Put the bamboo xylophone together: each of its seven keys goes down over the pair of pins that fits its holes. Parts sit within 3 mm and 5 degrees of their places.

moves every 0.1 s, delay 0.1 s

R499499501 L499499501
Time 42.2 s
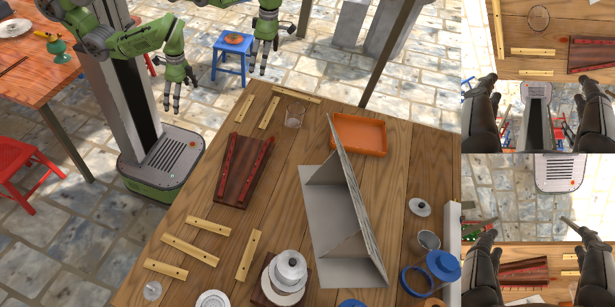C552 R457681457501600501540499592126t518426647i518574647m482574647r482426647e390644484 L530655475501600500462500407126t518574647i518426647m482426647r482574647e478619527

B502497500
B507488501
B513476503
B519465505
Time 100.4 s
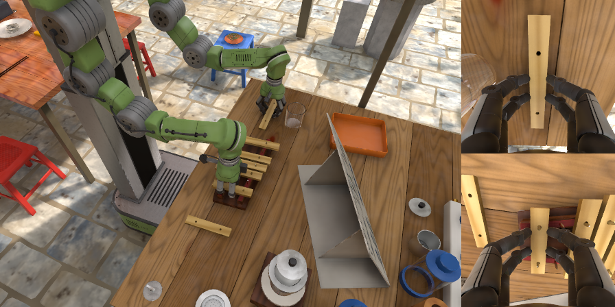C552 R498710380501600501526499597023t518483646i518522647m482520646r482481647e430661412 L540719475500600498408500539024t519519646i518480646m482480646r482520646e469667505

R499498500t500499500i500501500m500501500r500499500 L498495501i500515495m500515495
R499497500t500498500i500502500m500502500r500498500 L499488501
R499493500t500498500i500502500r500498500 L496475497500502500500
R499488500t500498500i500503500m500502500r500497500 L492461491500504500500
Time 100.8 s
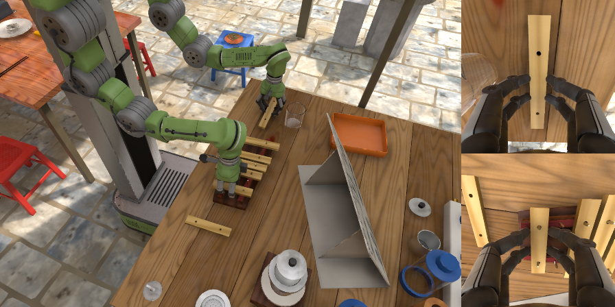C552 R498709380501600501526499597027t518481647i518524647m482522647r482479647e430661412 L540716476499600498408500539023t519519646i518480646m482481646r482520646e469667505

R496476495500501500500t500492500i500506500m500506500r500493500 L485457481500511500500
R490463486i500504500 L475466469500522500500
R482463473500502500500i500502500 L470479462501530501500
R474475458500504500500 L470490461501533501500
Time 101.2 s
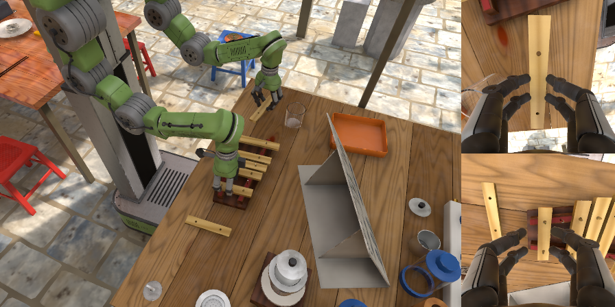C552 R496697376501600501527499596039t518473647i518528647m482527647r482473647e430657411 L532701466500600498420501559023t519519646i518480646m482481646r482520646e468663502

R470495450500505500500 L474497462500534501500
R470513451500504501500e494500485 L478500464499535500500
R476526461500503501500 L481500464499535500500
R485532476 L484500463500535501500
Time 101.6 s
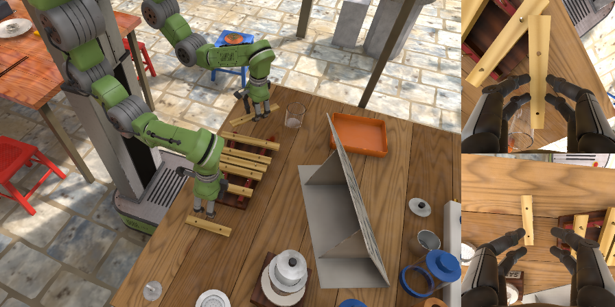C552 R484698356501600502533498595040t518472647i518528647m482528647r482472647e427653405 L521699450499600499459500591023t519519646i518480646m482481646r482520646e464660498

R492530488 L486499460500534501500
R497522496 L488498457499534500500
R499512500e499506501 L489499457499530500500e505486477
R500504502e499504502 L492500462499524500500
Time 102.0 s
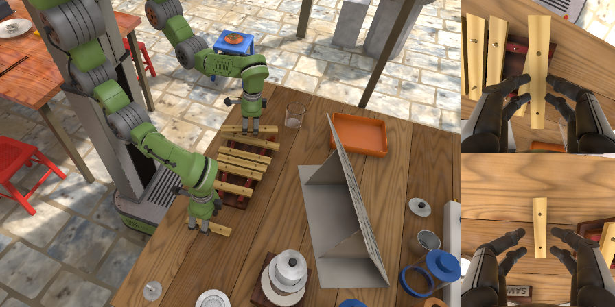C552 R481709351501600502533498594040t518472647i518528647m482528647r482472647e426658403 L514699433498600501508499600023t519519646i518480646m482481646r482520646e465657489

Re499502501 L494502471499516500500
L496504483499509500500
L497503492
L499501498499501500500
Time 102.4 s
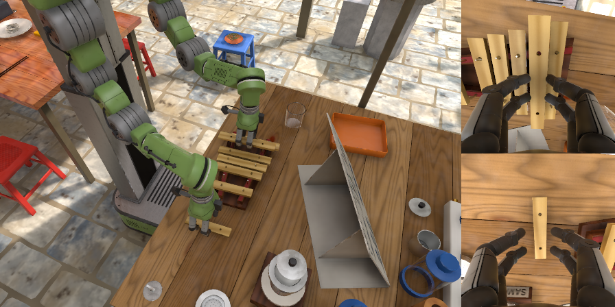C552 R481710351501600501533498594040t518472647i518528647m482528647r482472647e426659403 L512701422498600501529499596023t519519646i518480646m482481646r482520646e467654482

hold
hold
hold
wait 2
R499499501
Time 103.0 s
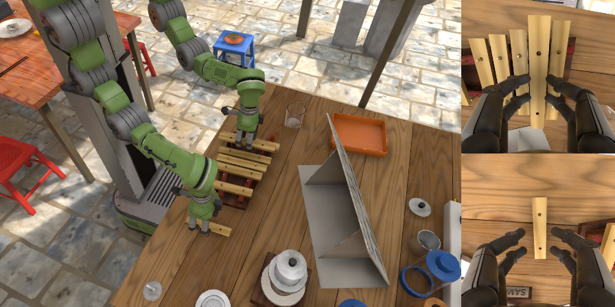C552 R481710351501600501533498594040t518472647i518528647m482528647r482472647e426659403 L512701422498600501530500595023t519519646i518480646m482481646r482520646e467654481

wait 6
R500503503 L501503501
R500508505 L502506501
R500514505499501500500 L502505502
R500517504 L501503502
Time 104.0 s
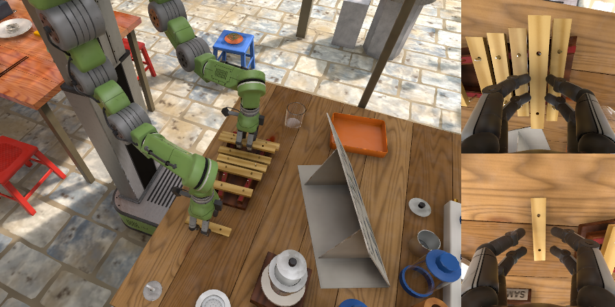C552 R481711352501600501534498594040t518472647i518528647m482528647r482472647e426660404 L512703422498600501530500596023t519519646i518480646m482481646r482520646e467654481

R500517502 L500503501
R499514501 L499504501
R499510501 L499505501
R499507502 L499504501
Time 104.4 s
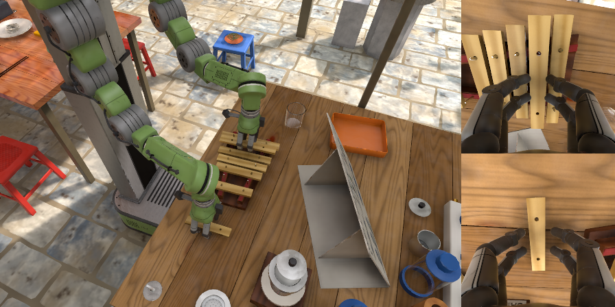C552 R481719353500600501534499594040t518472647i518528647m482528647r482472647e425662405 L513704422498600501530500596023t519519646i518480646m482481646r482520646e467655481

L499502501
hold
R499503501r500501500 L500500501
hold
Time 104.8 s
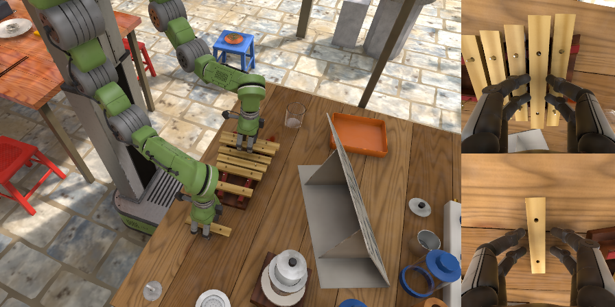C552 R481720353501600501534499594040t518472647i518528647m482528647r482471647e425662405 L513706422498600501530500595023t519519646i518480646m482481646r482520646e467655481

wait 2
R499502501t500506500i500495500m500495500r500505500 L499500501t500495498i500508498m500507498r500493498
L499501501t500501500i500501500m500501500r500499500
Rm500495500r500505500 Li500499500m500499500r500501500
Rt500506500i500495500m500495500r500505500 L500500500t500501500i500498500m500498500r500502500
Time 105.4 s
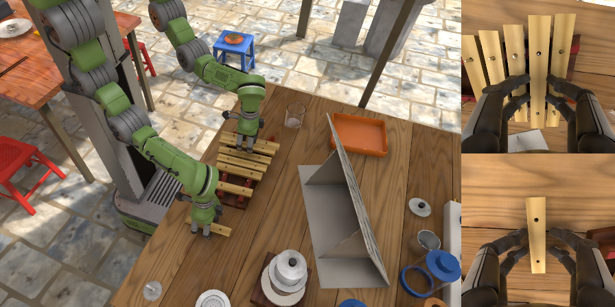C552 R481720353501600501534499594033t518477647i518526647m482525647r482474647e425662405 L513706422498600501530500596025t519521646i518479647m482480647r482521646e467656482

Rt500506500i500495500m500495500r500505500 Lt500502500i500498500m500498500r500502500
Ri500495500m500495500r500505500 Lt500503500i500497500m500497500r500503500
Rt500501500i500495500m500495500r500505500 Lt500506500i500495500m500494500r500505500
Ri500499500m500500499r500505500 L499500501i500495500r500505500
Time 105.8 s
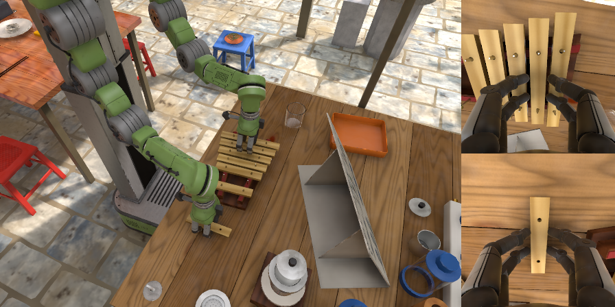C552 R481720353501600501534499594026t518481647i518523647m482521647r482479647e425662405 L513706422498600501530500596030t519523646i518477647m482477646r482523646e467655481

Rt500504499i500496499m500496499r500504499 Lt500504500
Rt500509497i500490497m500490497r500509497 L499499501m500497500
R499501501t500512496i500484495m500484495r500514495 L499492501i500498500
R499498502t500512495i500483494m500483494r500515494 L498485504
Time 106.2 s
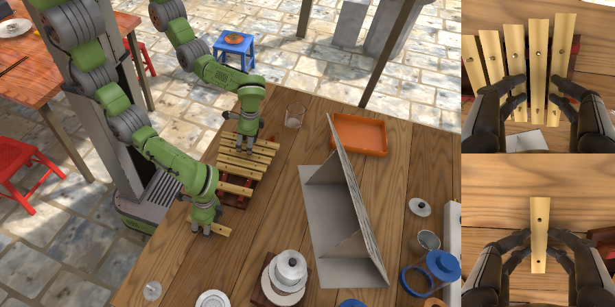C552 R481720352501600501534499594024t518483647i518523647m482521647r482481647e425662405 L513706422498600501530500596039t518528646i518473647m482473646r482527646e467656482

R499491502t500511496 L493482520
R500481503i500484495r500514495 L486484537
R505466511500499500500 L481489551
R512455522 L479494558500500500500
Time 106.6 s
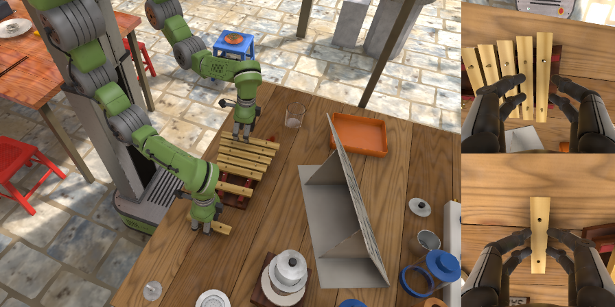C552 R482715353501600501534499594023t518483647i518522646m482520646r482481646e425662405 L509699432498600500530500596040t519528646i518472647m482472646r482527646e463656487

R521458536500498500500 L478497560
R529468546500497500500e507493504 L477499560e466499541
R534481552501496500500 L478499559
R535491554501496500500 L478499556
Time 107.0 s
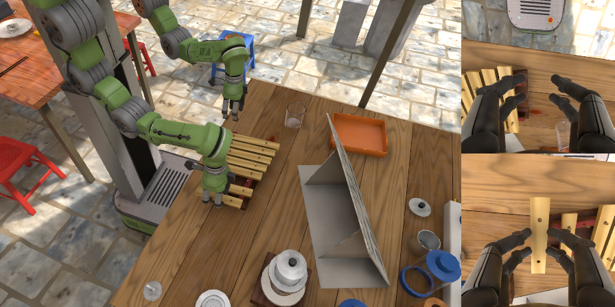C552 R492699369501600500531499595023t518483647i518522646m482520646r482481646e428657408 L500698457499600499530501595040t519528646i518472647m482472646r482528646e450659506

R529501548501497501500 L481499548
R522506538500498500500 L484499540
R513511523 L488500528
R506511510 L492500517
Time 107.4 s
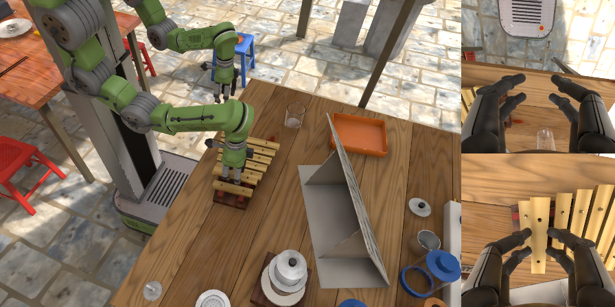C552 R503700387500600500527500596023t518483647i518522646m482520646r482481646e434657412 L493697476499600499529501596040t518528646i518472647m482472646r482528646e436657519

R501507503 L496500508
R500502501
hold
hold
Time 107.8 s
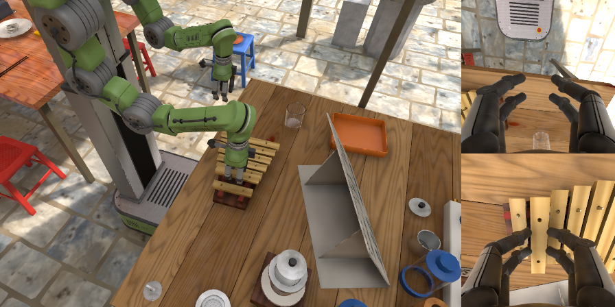C552 R504703389501600501527499596023t518483647i518522646m482520646r482481646e434659413 L492697479498600500530500596040t518528646i518472647m482472646r482528646e432657521

hold
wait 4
R499500499
hold
hold
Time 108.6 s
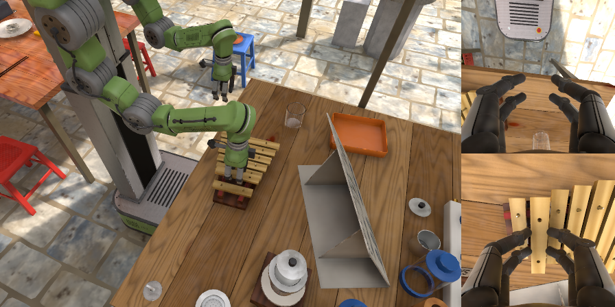C552 R504703388501600501527499596023t518483647i518522646m482520646r482481646e434659413 L492697479498600500530500596040t518528646i518472647m482472646r482528646e432657521

hold
R497500500
R495501500500499500500
R496501500
R497501500
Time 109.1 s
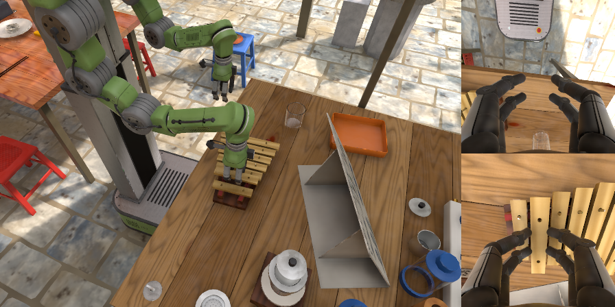C552 R503703388501600501526499596023t518483647i518522646m482520646r482481646e433659413 L492697479498600500530500596040t519528646i518472647m482472646r482528646e432657521

R498502500
R499503501
R499504501
R499505501
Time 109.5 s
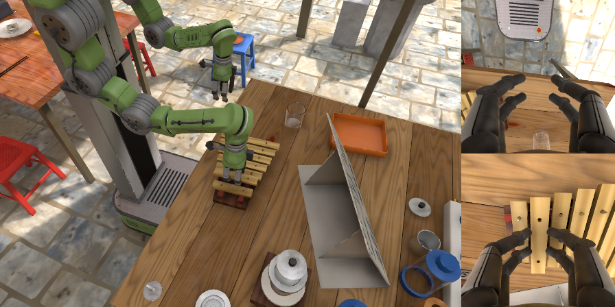C552 R503705388501600501526499597023t518483647i518522646m482520646r482481646e433660413 L492697479498600500530500596040t519528646i518472647m482472646r482528646e432657521

R499505500
R500503500
hold
R499500500
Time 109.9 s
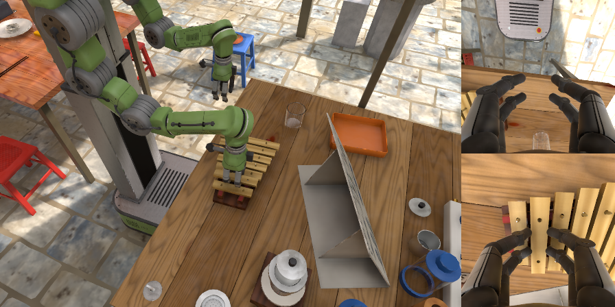C552 R503707388501600501526499597023t518483647i518522646m482520646r482481646e432661414 L492697479498600500530500596040t519528646i518472647m482472646r482528646e432657521

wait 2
R499500501t500508497i500488496m500488496r500510496
Rt500503499i500496499m500496499r500504499
R499501501t500499500i500501500m500501500r500499500
R499500500t500499500r500499500
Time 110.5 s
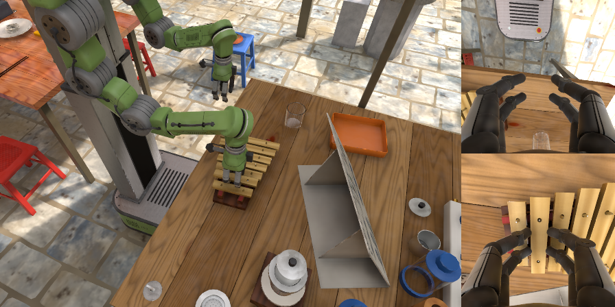C552 R503707388501600501526499596024t518482647i518522647m482521647r482481646e432661414 L492697479498600500530500596040t519528646i518472647m482472646r482528646e432657521

R498493499t500498500i500502500m500502500r500498500
R496485495t500498500i500502500m500502500r500498500
R489477485t500493500i500506500m500506500r500495500
R480472473t500492500i500506500m500506500r500494500
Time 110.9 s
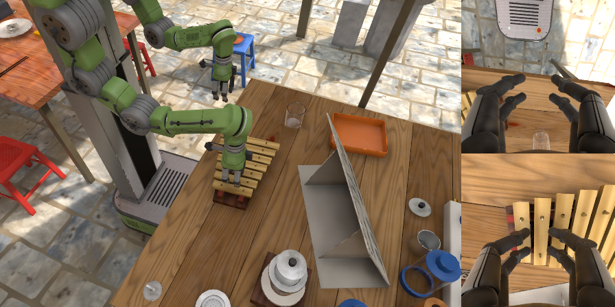C552 R502703387501600501526499597029t518480647i518525647m482523647r482478646e432660413 L492697479498600500530500596040t518528646i518472647m482472646r482528646e432657521

R474466464i500503500m500504500
R471462460
R473464462i500499500r500498500
R477471468
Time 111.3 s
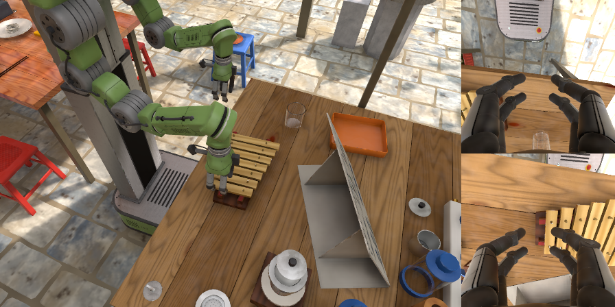C552 R491689371502600501526499596041t518472647i518529647m482528647r482473647e429653410 L492697479498600500530500596040t519528646i518472647m482472646r482528646e432657521

R484479478
R490487487
R495494494
R498497499
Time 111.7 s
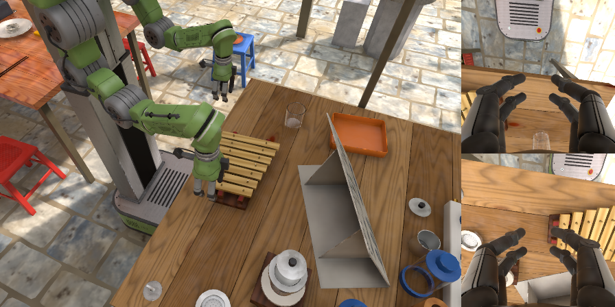C552 R485681363501600501526499597040t518472647i518528647m482528647r482472647e428645406 L492697479498600500530500596040t518528646i518472647m482472646r482528646e433657521

hold
hold
hold
hold
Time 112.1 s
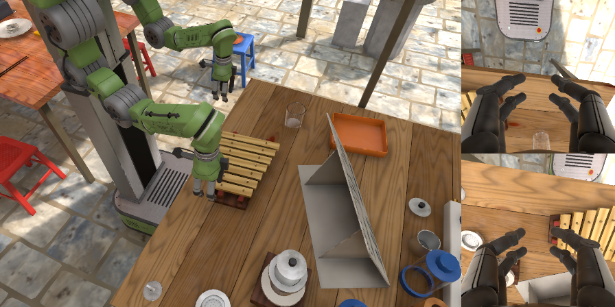C552 R485681363501600501526499596040t518472647i518528647m482528647r482472647e428644406 L492697479498600500530500596040t519528646i518472647m482472646r482528646e433657521

hold
hold
hold
hold
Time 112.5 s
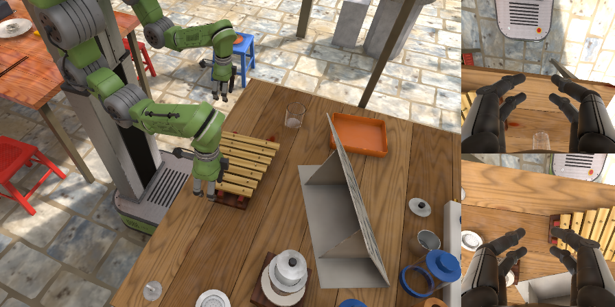C552 R485681363501600501526499596040t518472647i518528647m482528647r482472647e428644406 L492697479498600500530500596040t519528646i518472647m482472646r482528646e433657521

hold
hold
hold
hold
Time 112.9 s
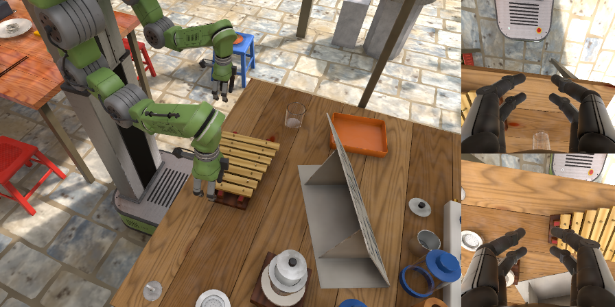C552 R485681363501600501526499596040t518472647i518528647m482528647r482472647e428644406 L492697479498600500530500596040t518528646i518472647m482472646r482528646e433657521

done
